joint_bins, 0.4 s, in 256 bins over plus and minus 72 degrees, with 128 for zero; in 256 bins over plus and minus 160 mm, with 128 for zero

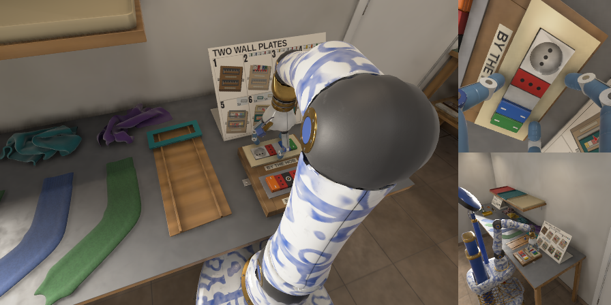R joints 11 2 -10 113 0 65 -23, 395 -126 59, 1 -1 -100, 100 3 1, 82, tips 0 -49 147, 42 25 147, -42 24 146. Torso joints 275. Base. Head -16 50. Camera 14 130 535, 62 -18 -77, -28 -96 0

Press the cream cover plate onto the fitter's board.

128 129 128 129 129 126 127 146 128 128 128 127 127 127 128 128 128 128 128 128 128 128 128
